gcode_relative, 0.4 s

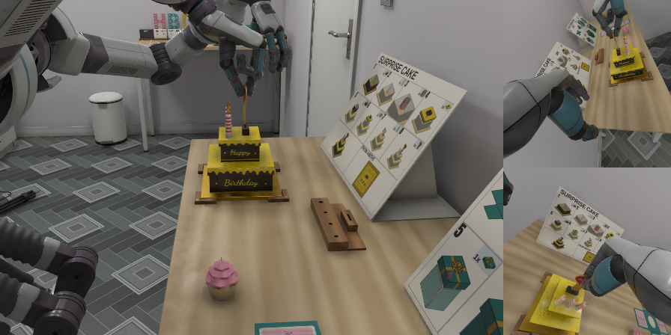R 614 -69 1009, 6 -1 -100, 97 -22 7, 0, tips 21 47 153, 25 64 155, 9 55 78. L 716 240 1004, 0 0 -100, -37 93 0, 68, tips 22 -14 153, 30 -102 155, 6 -102 154. Base. Camera 487 -1012 1239, 14 91 -40, 99 -15 0

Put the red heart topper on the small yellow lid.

T1 G91 G1 X0.9 Y-0.4 Z-2.8 A0.0 B-0.8 C-2.5 S0.0
T2 G91 G1 X0.0 Y0.0 Z0.0 A0.0 B0.0 C0.0 S68.5
